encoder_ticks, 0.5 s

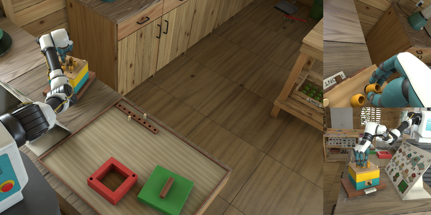R joints 42 40 64 21 -74 15, 553 -600 176, 0 0 -100, 84 -54 0, 15, tips 15 29 124, 24 57 125, 6 61 125, -10 42 56, -22 41 51. Torso joints 459. Base. Camera -728 32 1288, 46 -52 -72, -67 -73 10
2521,2498,2776,2284,1205,2215,15,15,29,124,24,57,125,6,61,125,-10,42,56,-22,41,51,459,0,0,2048

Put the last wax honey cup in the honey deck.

2523,2493,2765,2281,1215,2212,0,16,38,123,23,54,125,6,57,123,-10,42,57,-21,41,52,459,0,0,2048
